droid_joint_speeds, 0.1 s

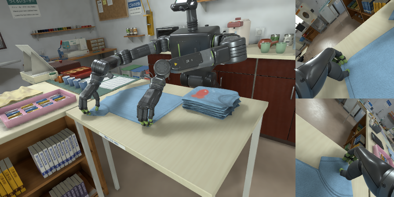R joints 92 25 -76 54 57 -63 35, 745 -214 16, 0 0 -100, 100 -6 0, 31, tips 15 27 123, 21 72 125, 4 74 125, -12 72 122, -28 74 109. L joints 104 23 -101 73 66 -58 56, 683 96 15, 0 0 -100, -100 7 0, 24, tips 15 -30 123, 21 -67 124, 4 -70 125, -12 -67 122, -28 -69 109. Torso joints 181. Base. Camera 1166 540 404, -68 -61 -40, -62 77 -11

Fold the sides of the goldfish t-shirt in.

[0.00, 0.05, 0.00, 0.10, -0.01, -0.03, 0.05, 1.00, 0.009, 0.063, -0.037, -0.005, -0.046, -0.015, 0.000, -0.035, -0.010, 0.000, -0.019, 0.000, 0.000, -0.018, 0.000, 0.07, 0.02, -0.09, 0.07, 0.03, 0.03, 0.07, 1.00, 0.009, -0.074, -0.041, -0.005, 0.044, -0.017, 0.000, 0.032, -0.010, 0.000, 0.020, 0.000, -0.001, 0.020, 0.000, -0.002, 0.000, 0.000, 0.00]
